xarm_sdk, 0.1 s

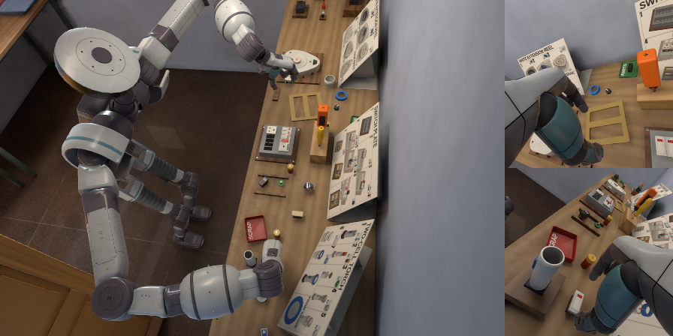R 697 -377 89, 0 0 -100, -2 100 0, 42, tips 21 15 153, 21 100 155, 8 54 93. L 636 348 255, 0 0 -100, -85 -53 0, 41, tips 21 -16 153, 21 -101 154, 9 -54 92. Base. Camera 845 -699 1335, -21 48 -85, 97 20 -13
right.set_servo_cartesian([697.3, -377.4, 89.0, -179.8, 0.3, -178.9])
right.set_gripper_position(297)
right.move_thumb(21.1, 15.3, 152.8)
right.move_index(21.1, 100.2, 154.5)
right.move_middle(8.5, 54.4, 92.9)
left.set_servo_cartesian([636.1, 347.8, 255.2, -179.8, 0.1, -58.1])
left.set_gripper_position(293)
left.move_thumb(21.3, -16.0, 153.0)
left.move_index(20.8, -100.7, 154.1)
left.move_middle(8.8, -54.3, 92.4)
base.move(0.0, 0.0, 0.0)

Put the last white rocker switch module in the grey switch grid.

right.set_servo_cartesian([698.3, -377.4, 80.0, -179.8, 0.3, -178.4])
right.set_gripper_position(273)
right.move_thumb(21.1, 19.3, 152.8)
right.move_index(21.1, 96.2, 154.5)
right.move_middle(8.4, 54.4, 93.0)
left.set_servo_cartesian([635.9, 347.8, 255.1, -179.8, 0.1, -58.1])
left.set_gripper_position(296)
left.move_thumb(21.3, -15.8, 153.0)
left.move_index(20.9, -101.4, 154.5)
left.move_middle(8.8, -54.7, 92.2)
